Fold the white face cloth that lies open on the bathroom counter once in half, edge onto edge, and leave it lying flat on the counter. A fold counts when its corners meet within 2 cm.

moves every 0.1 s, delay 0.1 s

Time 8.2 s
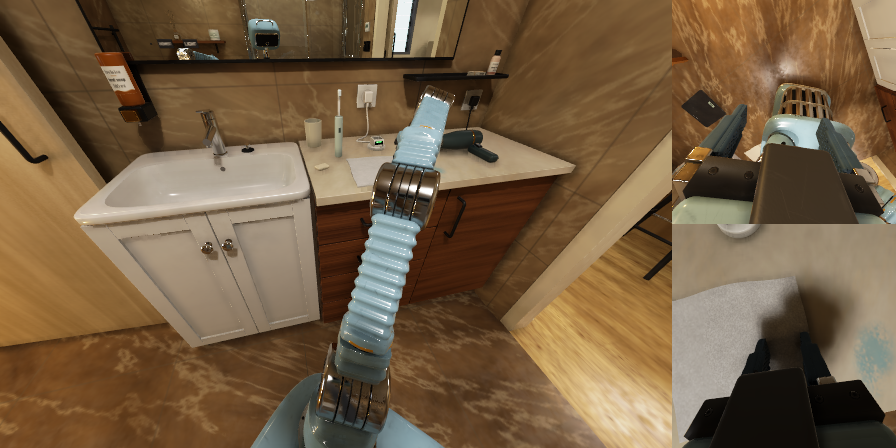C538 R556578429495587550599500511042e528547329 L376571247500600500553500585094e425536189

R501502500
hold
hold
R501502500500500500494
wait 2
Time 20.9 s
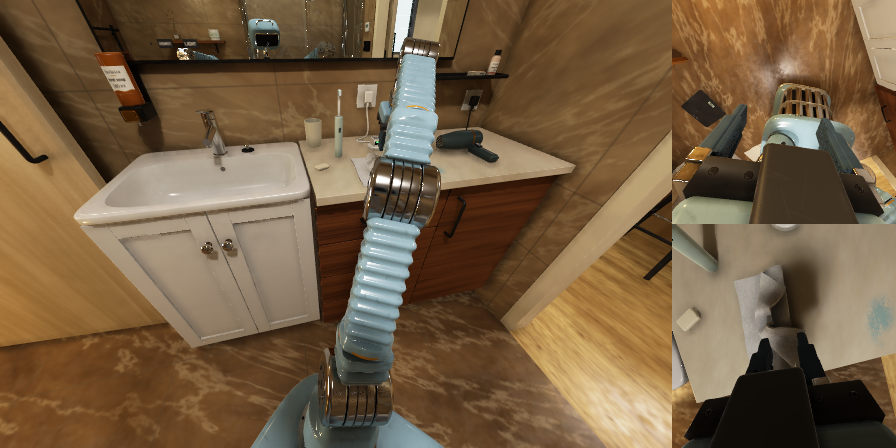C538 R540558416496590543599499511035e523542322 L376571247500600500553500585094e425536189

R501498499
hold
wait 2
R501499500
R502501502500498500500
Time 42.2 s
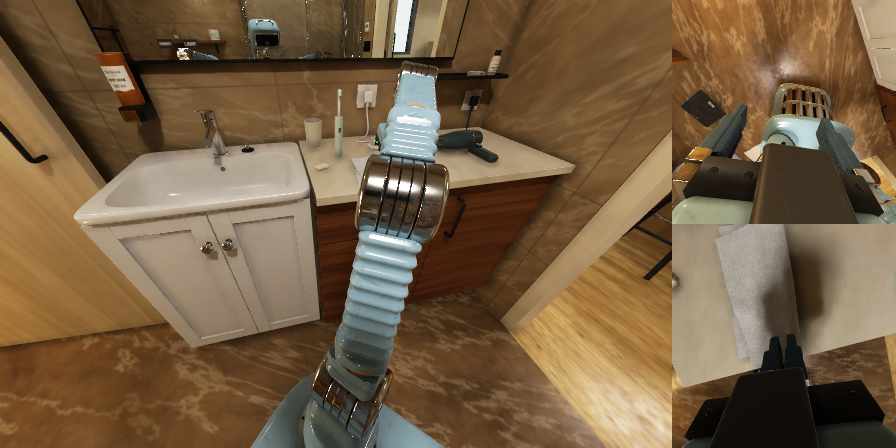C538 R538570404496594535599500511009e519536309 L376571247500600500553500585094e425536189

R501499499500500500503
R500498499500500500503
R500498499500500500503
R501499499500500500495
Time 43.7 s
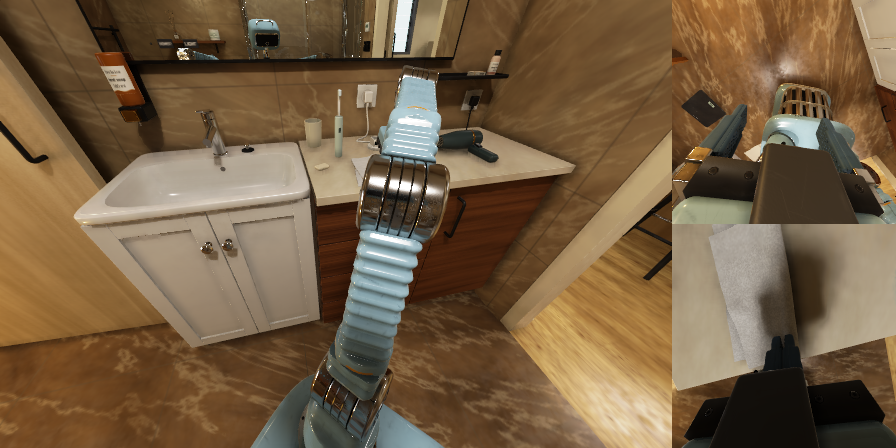C538 R539572404496594534599500511004e520536310 L376571247500600500553500585094e425536189

R500507498
R501506498
R500505498
R500504499
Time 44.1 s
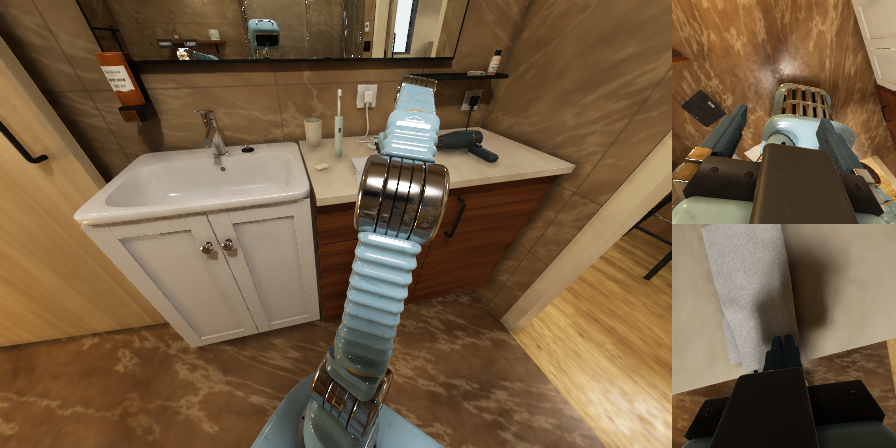C538 R539575404496594534599500511004e519536309 L376571247500600500553500585094e425536189

R500502499
R499501499
R498499499
R496498499e495499500
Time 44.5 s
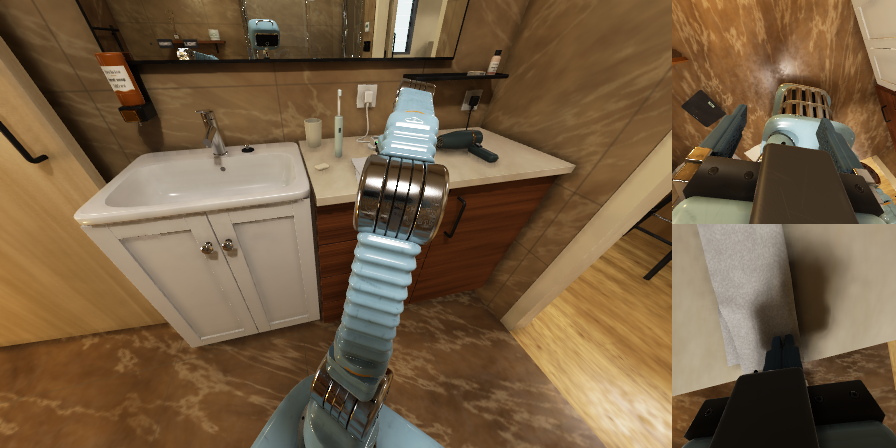C538 R539577404496594534599500511004e519535308 L376571247500600500553500585094e425536189

R495498499
R495498499
R495498500
R496498499
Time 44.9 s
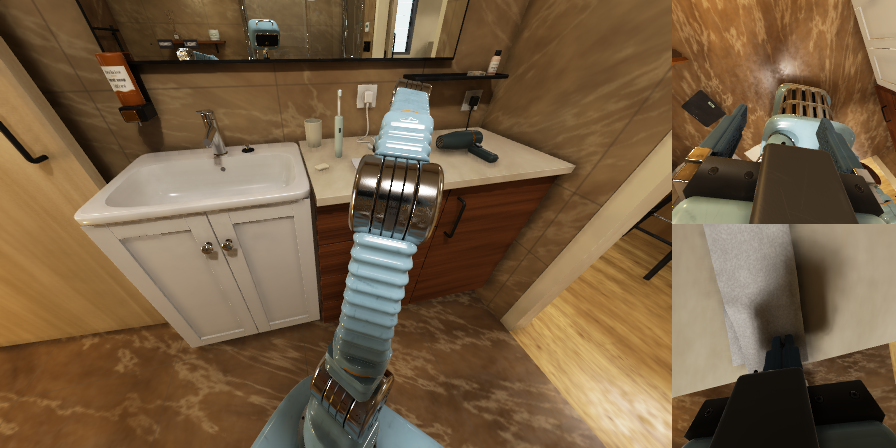C538 R537577404496594534599500511004e517535308 L376571247500600500553500585094e425536189

R497499499
hold
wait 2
R500499499
R500501500
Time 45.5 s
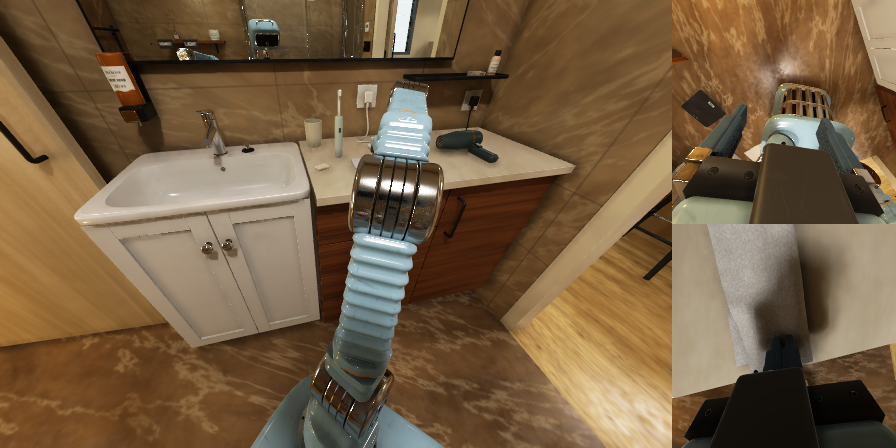C538 R535577404496594534599500511004e517535308 L376571247500600500553500585094e425536189

R500501499
R501501499
R500500499
hold
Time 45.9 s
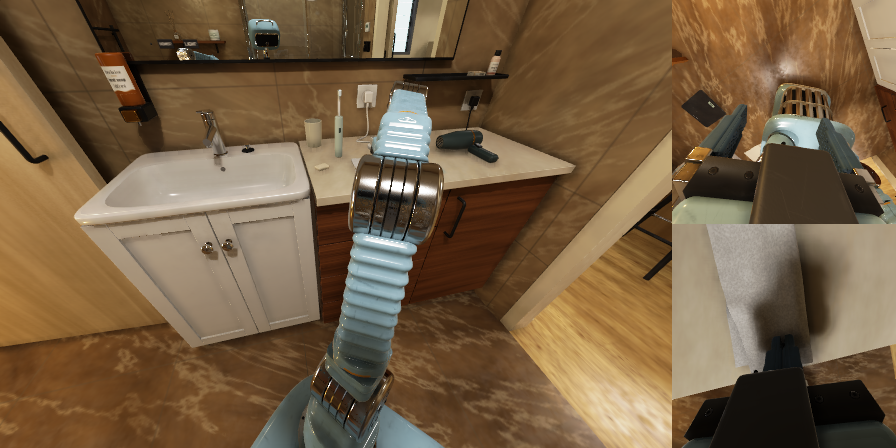C538 R535578404496594534599500511004e517535308 L376571247500600500553500585094e425536189

R498499499
R497499498
R496499499
R495498499
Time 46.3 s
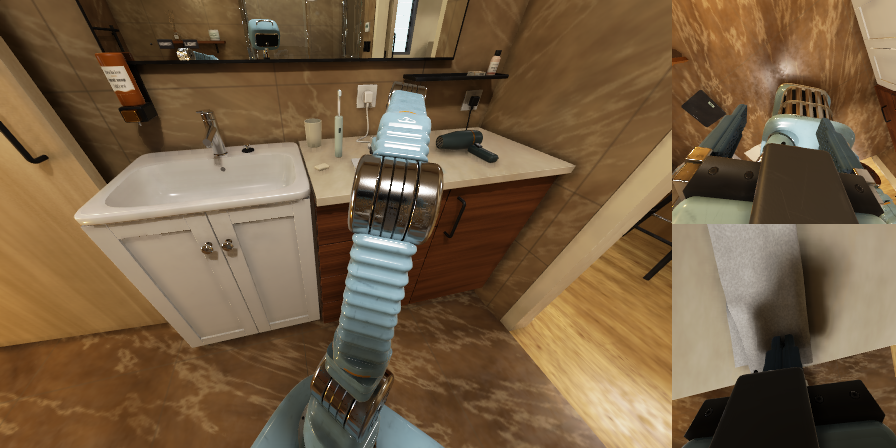C538 R535578404496594534599500511004e517535308 L376571247500600500553500585094e425536189

R495498500
R495498500
hold
hold
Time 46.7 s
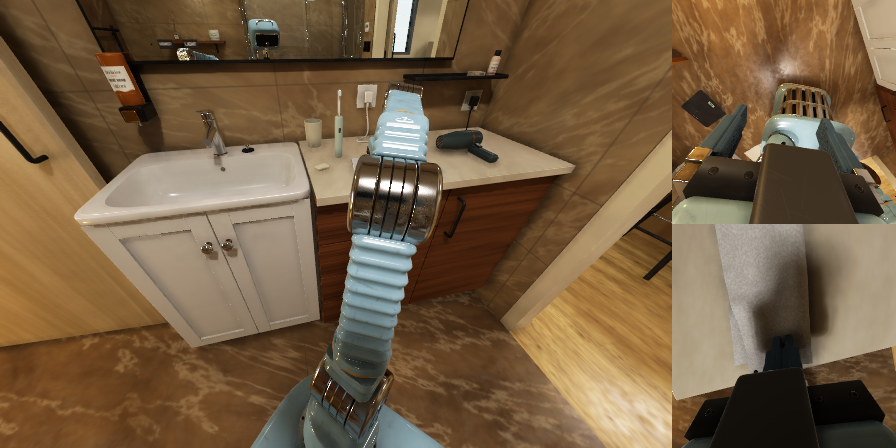C538 R533578404496594534599500511004e516535307 L376571247500600500553500585094e425536189

hold
R501497500
R501496500
R500493500
R500489500
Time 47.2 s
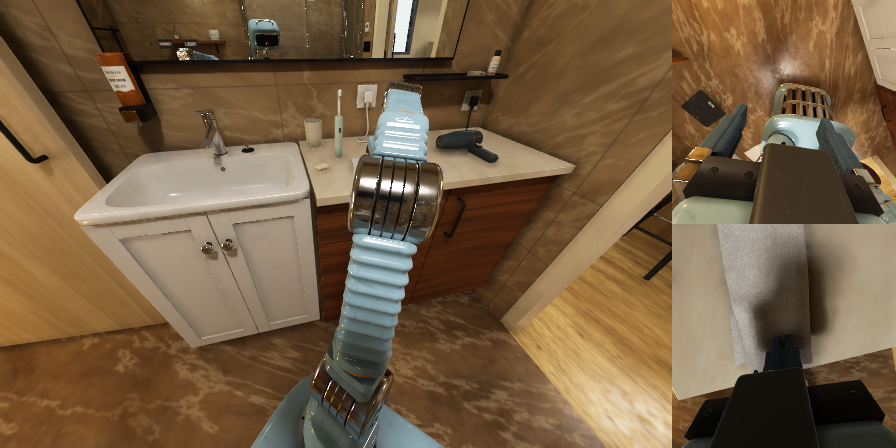C538 R533577404496594534599500511004e517535308 L376571247500600500553500585094e425536189

R500486500
R500486501
R500489502
R499492503501500499504
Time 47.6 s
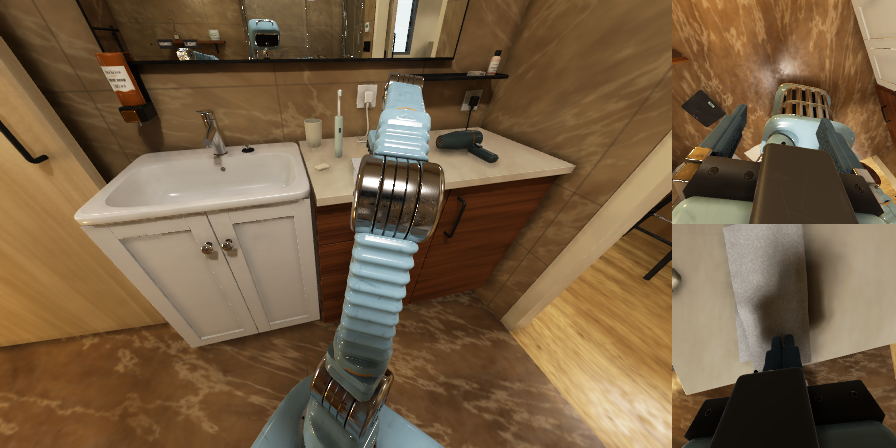C538 R532573405496594534599500511004e517535309 L376571247500600500553500585094e425536189

R497493505501500497500
R495493507501500496500
R493494510501500494500
R491495512502500493504
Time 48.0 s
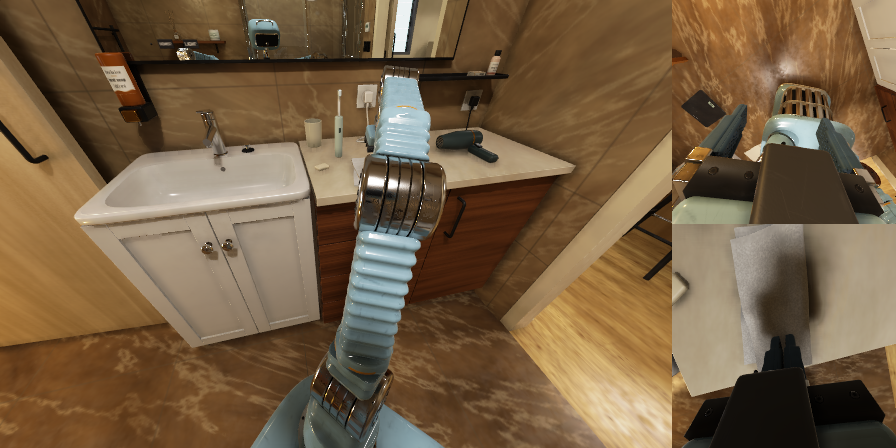C538 R531571407499594535599497511006e519536311 L376571247500600500553500585094e425536189

R488495516502500491500
R487496520502500489500
R485496522502500488500
R485496522503500488505
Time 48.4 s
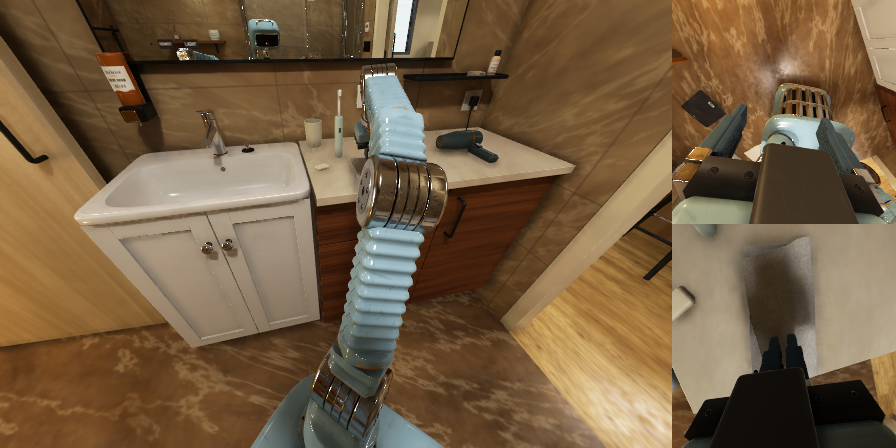C538 R527570414510593536598485511010e521538316 L376571247500600500553500585094e425536189

R485496521503499489500
R487496522503499489503
R488497521502500490500
R489498520501501490503
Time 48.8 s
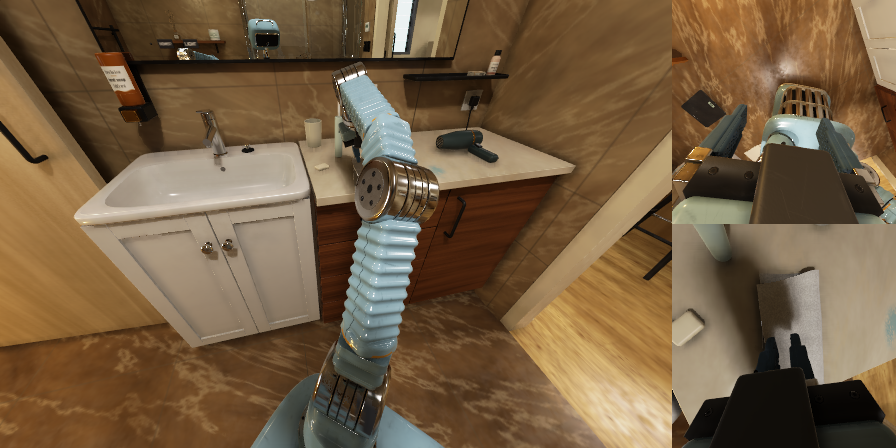C538 R521569423524589539595469511018e523544326 L376571247500600500553500585094e426536189

R490500519501500491500
R491502519501500491500
R492504517501500492500
R494505516501501493500
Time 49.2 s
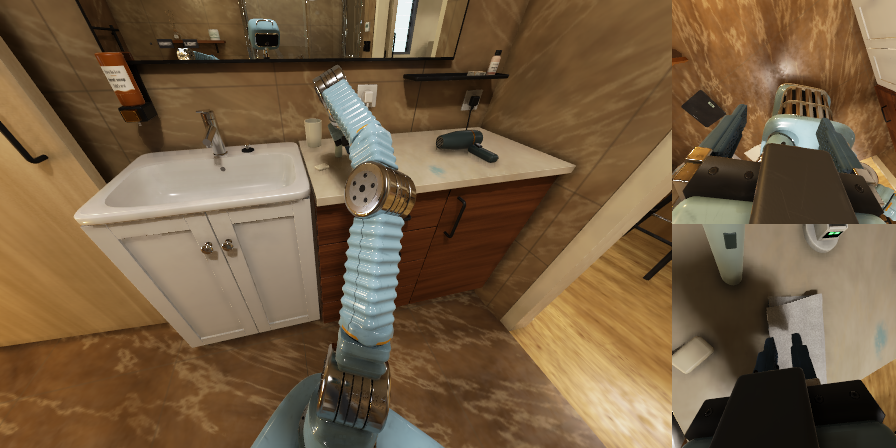C538 R517569431535585540590458511021e519551337 L376571246500600500553500585094e426536189

R496505514501500494500
R496505512500500496506
R497505509
R497507507500501499496
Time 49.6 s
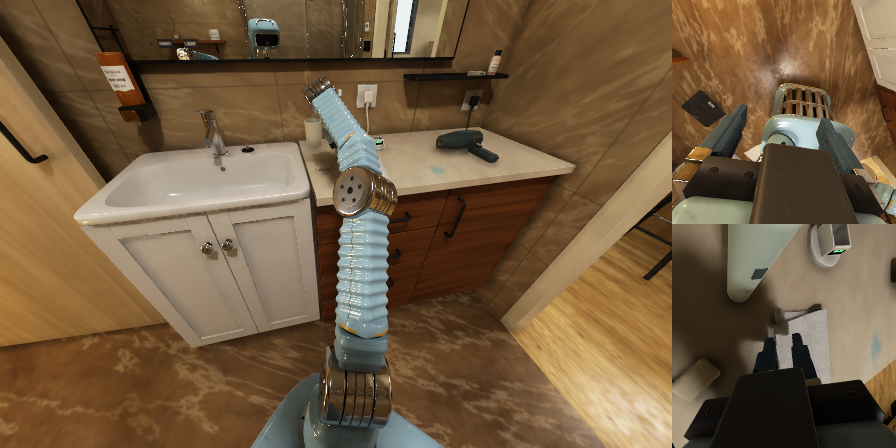C538 R515572437542582540586451510028e514556344 L376571246500600500553500585094e426536189

R499507505500501499500
R499507503
R500504501499500500500
R500502500
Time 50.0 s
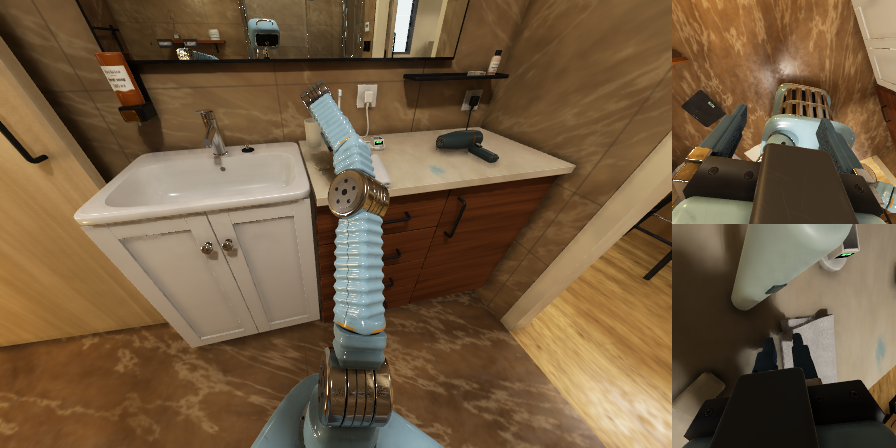C538 R513575438543581539586450511024e512559345 L377570243500600500552500585094e428536186

hold
hold
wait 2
R500499499
R502500500
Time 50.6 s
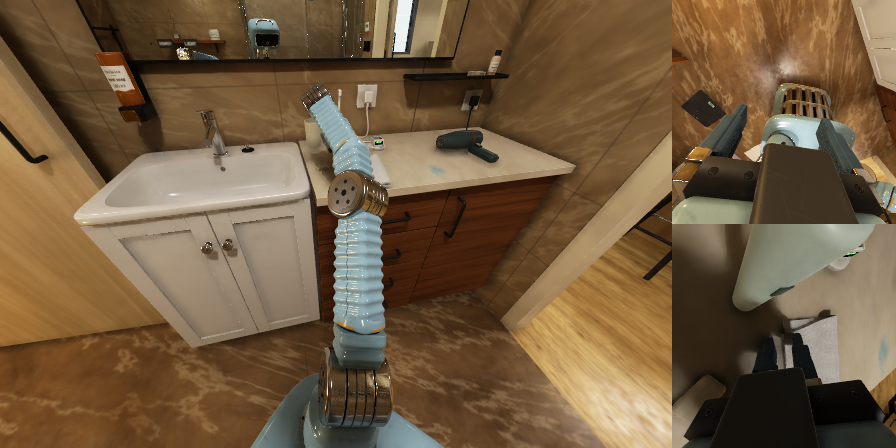C538 R514577440543582538586450510024e512560347 L376571246500600500553500585094e426536189

R503500500
R505499500
R505498500
R505498500
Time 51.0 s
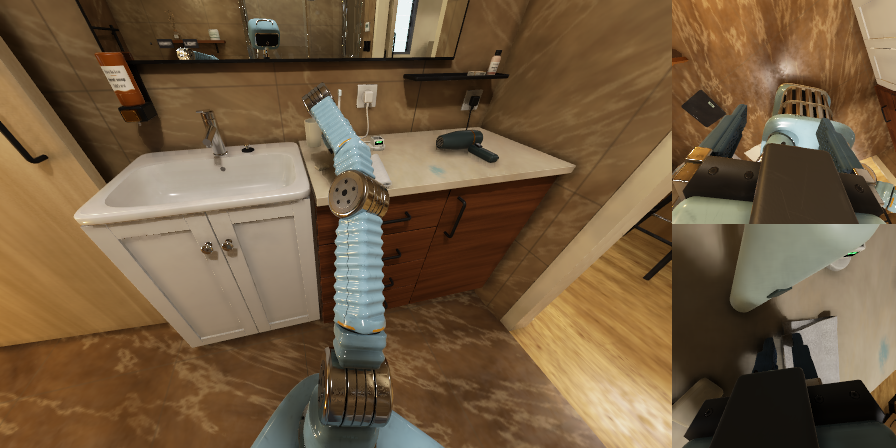C538 R515577440543582538586450510024e512560347 L376571246500600500553500585094e426536189

R505499499
R504498499
R503498499
hold
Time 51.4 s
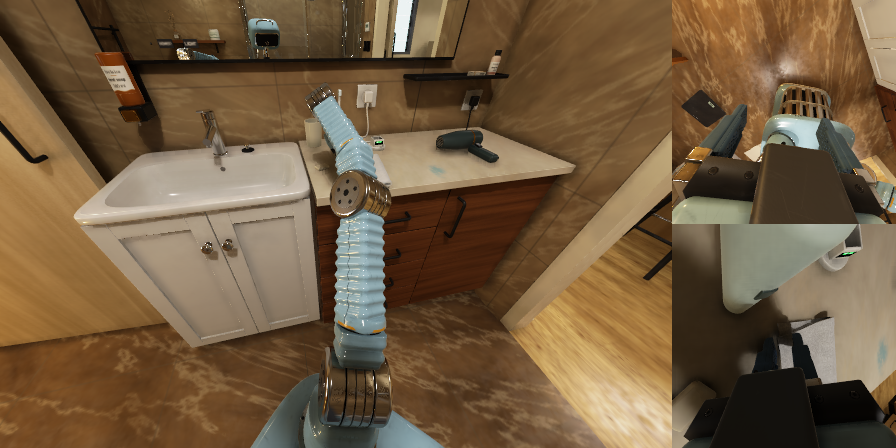C538 R517577440543582538586450510024e513560347 L376571246500600500553500585094e426536189

hold
hold
R501498499500500500496
hold
R500498499500500500497
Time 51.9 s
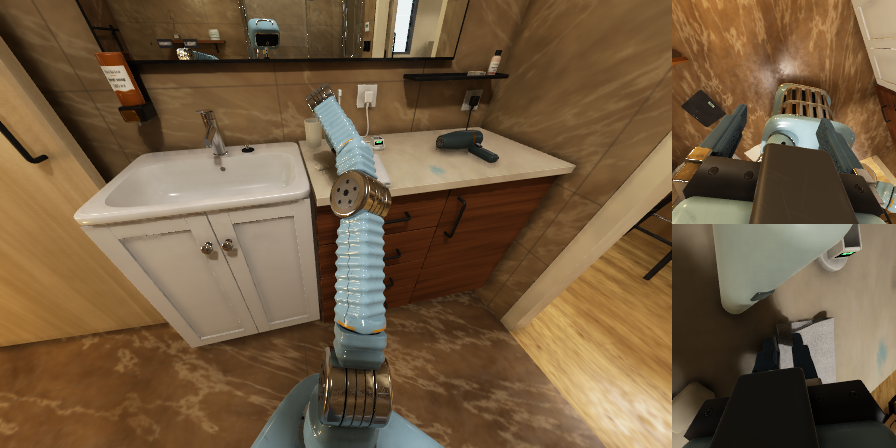C538 R517577441543582538586450510019e513560347 L376571246500600500553500585094e426536189

hold
R500498498500500500496
R501499499
R501499499501500500497
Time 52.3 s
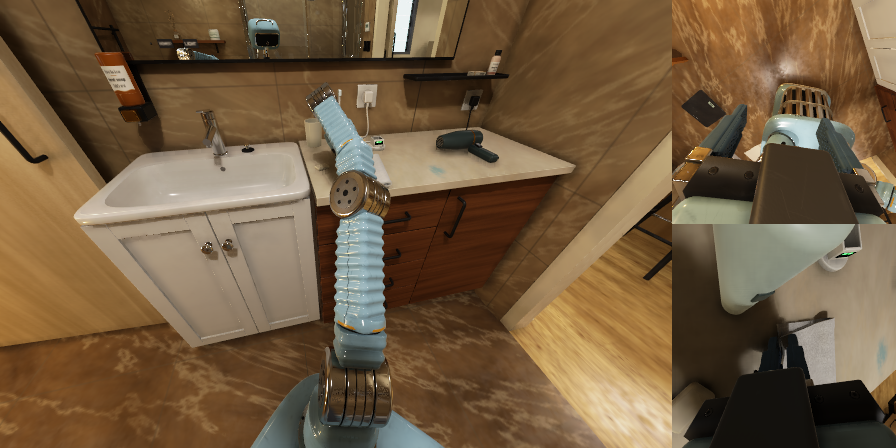C538 R517577441543582538586450510012e513560348 L376571246500600500553500585094e426536189

R500499499
R500498498500500500497
hold
R500499499500500500506
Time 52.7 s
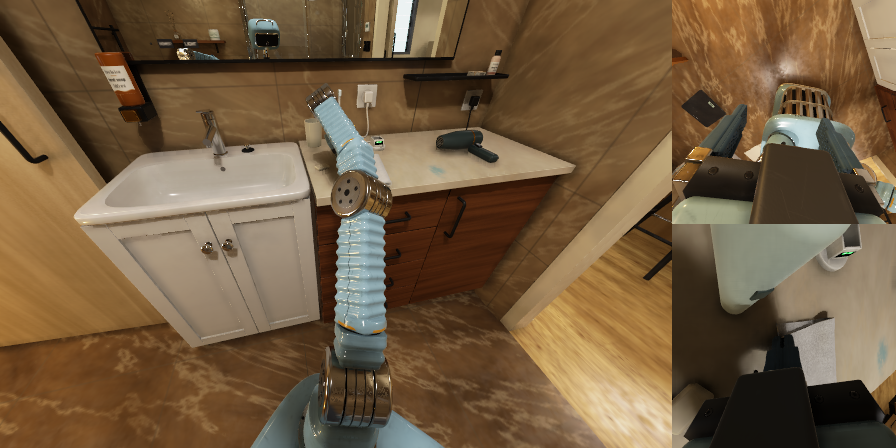C538 R517577441543582538586450510003e513560347 L376571246500600500553500585094e426536189

hold
R501498499500500500497
hold
R500499499
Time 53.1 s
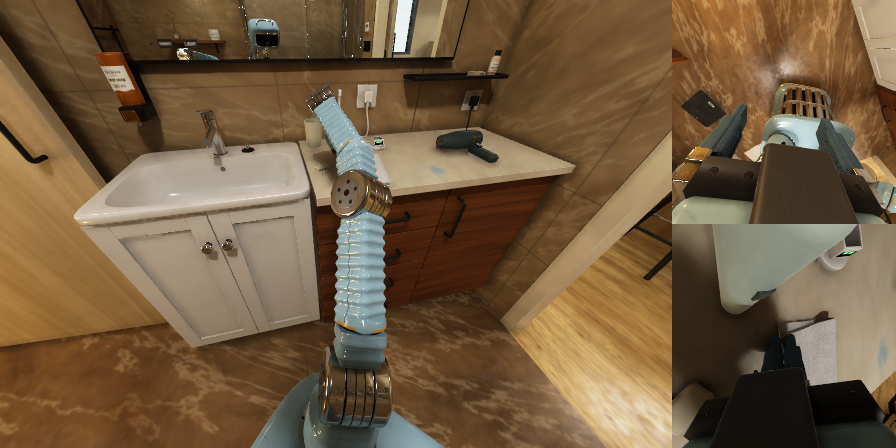C538 R517578441543582538586450510003e513560347 L376571246500600500553500585094e426536189

R500499499501500500504
R500498499501500500495
hold
hold
